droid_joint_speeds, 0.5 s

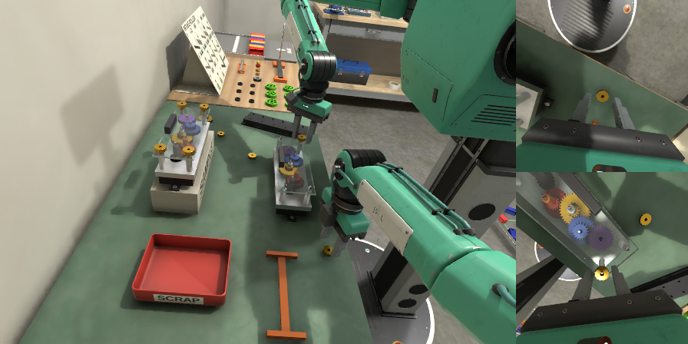R joints 89 31 -120 132 68 -68 -131, 356 -107 103, 0 0 -100, 83 -56 1, 36. L joints 51 60 -94 136 49 -79 99, 311 232 39, -1 0 -100, -30 95 0, 42. Torso joints 710. Base. Camera 519 657 552, -5 -79 -62, -99 -2 10

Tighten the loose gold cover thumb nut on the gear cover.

[0.07, -0.04, -0.07, 0.01, 0.01, 0.06, -0.43, 0.67, 0.00, 0.00, 0.00, 0.00, 0.00, 0.00, 0.00, 0.62, -0.001, 0.000, 0.000, 0.000]
